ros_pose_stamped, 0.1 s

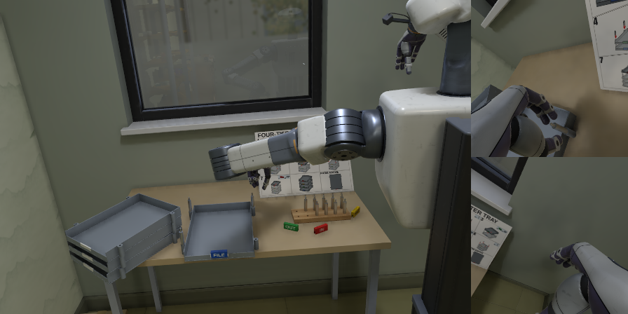R 608 -47 553, 0 0 -100, 100 0 0, 96, tips 15 -12 123, 21 106 124, 4 106 125, -13 107 122, -28 104 102. L 542 473 138, 1 7 -100, -52 -85 -7, 24, tips 15 -27 125, 24 -66 125, 6 -66 125, -10 -39 63, -21 -39 58. Base. Camera -737 332 761, 92 17 -36, 15 -99 -8
right_pose: {position: {x: 0.6079, y: -0.0467, z: 0.5534}, orientation: {x: 0.707, y: 0.707, z: 0.000, w: 0.000}}
right_gripper: {position: 0.0960}
right_thumb: {thumb_x: 0.0150, thumb_y: -0.0120, thumb_z: 0.1231}
right_index: {index_x: 0.0211, index_y: 0.1056, index_z: 0.1242}
right_middle: {middle_x: 0.0040, middle_y: 0.1062, middle_z: 0.1253}
right_ring: {ring_x: -0.0125, ring_y: 0.1067, ring_z: 0.1216}
right_little: {little_x: -0.0281, little_y: 0.1044, little_z: 0.1022}
left_pose: {position: {x: 0.5424, y: 0.4735, z: 0.1379}, orientation: {x: -0.962, y: 0.272, z: 0.006, w: 0.036}}
left_gripper: {position: 0.0237}
left_thumb: {thumb_x: 0.0152, thumb_y: -0.0274, thumb_z: 0.1247}
left_index: {index_x: 0.0238, index_y: -0.0659, index_z: 0.1252}
left_middle: {middle_x: 0.0059, middle_y: -0.0663, middle_z: 0.1253}
left_ring: {ring_x: -0.0097, ring_y: -0.0391, ring_z: 0.0633}
left_little: {little_x: -0.0213, little_y: -0.0393, little_z: 0.0579}
base: {forward: 0.0000, left: 0.0000, turn_left: 0.000}

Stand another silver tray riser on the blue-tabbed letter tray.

right_pose: {position: {x: 0.6084, y: -0.0470, z: 0.5531}, orientation: {x: 0.707, y: 0.707, z: 0.000, w: 0.000}}
left_pose: {position: {x: 0.5434, y: 0.4203, z: 0.1445}, orientation: {x: -0.962, y: 0.272, z: 0.003, w: 0.033}}
left_gripper: {position: 0.0235}
left_thumb: {thumb_x: 0.0153, thumb_y: -0.0267, thumb_z: 0.1242}
left_index: {index_x: 0.0243, index_y: -0.0667, index_z: 0.1252}
left_middle: {middle_x: 0.0059, middle_y: -0.0667, middle_z: 0.1253}
left_ring: {ring_x: -0.0098, ring_y: -0.0391, ring_z: 0.0644}
left_little: {little_x: -0.0211, little_y: -0.0391, little_z: 0.0595}
